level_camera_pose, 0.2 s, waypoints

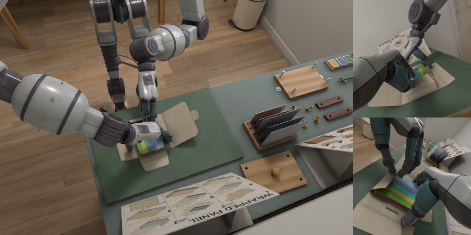R -36 909 409, 3 100 0, 93 -3 36, 119, tips 23 -13 150, 30 130 153, 6 131 154. L -49 864 502, 0 90 -43, -32 40 86, 9, tips 21 -43 153, 27 -73 155, 6 -72 154. Base. Camera 940, 7 86 50, 100 -8 0
R491727352503600500593497536119t500500500i500500500m500500500 L488716375500590457468540586009t500500500i500500500m500500500 B500500500

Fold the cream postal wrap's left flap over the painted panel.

R491731353500600500593500536108t501504501i500499500m499494502 L488717374500589454469544584038t501518499i502490500m500489501 B500499500
